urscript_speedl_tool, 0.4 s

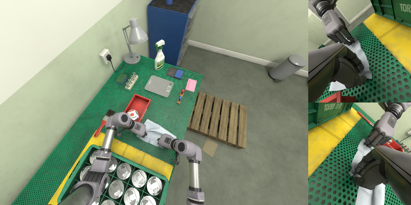R 62 808 83, 0 100 1, -88 0 47, 12, tips 15 34 125, 22 61 126, 5 60 125, -11 40 66, -27 38 59. L -97 808 152, 0 100 0, -94 0 34, 15, tips 15 -31 125, 22 -62 125, 5 -61 125, -11 -40 66, -27 -38 60. Base. Head 6 63. Camera 823, 0 89 45, 100 0 0

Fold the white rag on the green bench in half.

speedl(in_tool([-0.001, 0.014, 0.000, 0.00, 0.00, 0.00]), a=5) # right
rq_move(255) # right
set_thumb([0.000, 0.012, 0.000]) # right
set_index([-0.001, -0.017, 0.000]) # right
set_middle([0.000, -0.014, 0.000]) # right
set_ring([0.000, 0.000, 0.000]) # right
set_little([0.000, 0.000, 0.000]) # right
speedl(in_tool([0.001, -0.011, 0.001, 0.00, 0.00, 0.00]), a=5) # left
rq_move(253) # left
set_thumb([0.000, -0.013, 0.000]) # left
set_index([-0.003, 0.015, -0.001]) # left
set_middle([0.000, 0.017, -0.002]) # left
set_ring([0.000, 0.000, 0.000]) # left
set_little([0.000, 0.000, 0.000]) # left
set_base([0.000, 0.000, 0.000])
set_head([0.00, 0.00])
